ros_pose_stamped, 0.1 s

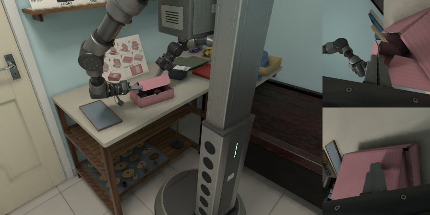R 503 -66 114, 23 56 -80, -7 -81 -58, 0. L 414 113 128, -20 -97 -14, 79 -7 -61, 2. Base. Camera -575 685 676, 69 -50 -52, -60 -80 -3
right_pose: {position: {x: 0.5033, y: -0.0659, z: 0.1137}, orientation: {x: -0.946, y: 0.071, z: -0.099, w: 0.301}}
right_gripper: {position: 0.0000}
left_pose: {position: {x: 0.4138, y: 0.1128, z: 0.1282}, orientation: {x: 0.400, y: 0.641, z: -0.614, w: 0.226}}
left_gripper: {position: 0.0017}
base: {forward: 0.0000, left: 0.0000, turn_left: 0.000}

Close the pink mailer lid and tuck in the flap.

right_pose: {position: {x: 0.4998, y: -0.0664, z: 0.1116}, orientation: {x: -0.949, y: 0.077, z: -0.106, w: 0.288}}
left_pose: {position: {x: 0.4139, y: 0.1129, z: 0.1215}, orientation: {x: 0.428, y: 0.624, z: -0.602, w: 0.255}}
left_gripper: {position: 0.0000}
